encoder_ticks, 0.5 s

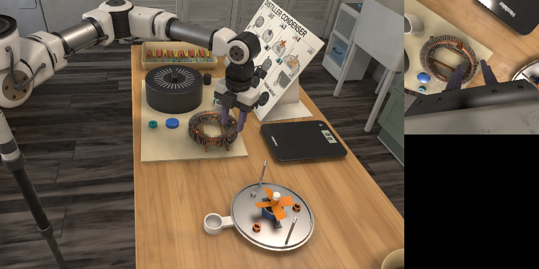R joints -59 92 89 97 88 91 96, 758 93 84, 0 0 -100, 72 -70 0, 41. Torso joints 688. Base. Camera 560 -615 632, 12 77 -63, 99 -12 5
1378,3097,3062,3157,3044,3081,3135,41,688,0,0,2048

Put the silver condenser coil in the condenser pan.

1379,3064,3103,3158,3082,3045,3133,41,688,0,0,2048
